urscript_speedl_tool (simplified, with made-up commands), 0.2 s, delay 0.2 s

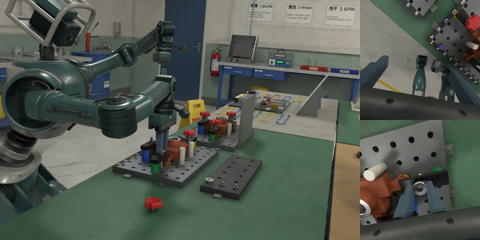R -36 374 1132, 0 100 1, -41 1 -91, 23. L -58 204 1493, 0 100 0, 7 0 -100, 110. Base. Camera 467, 2 24 97, 100 -7 0

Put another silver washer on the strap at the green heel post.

right: speedl(in_tool([0.000, 0.001, 0.013, 0.00, 0.00, 0.00]), a=5)
right: rq_move(255)
left: speedl(in_tool([0.000, 0.000, 0.000, 0.00, 0.00, 0.00]), a=5)
left: rq_move(0)
set_base([0.000, 0.000, 0.00])
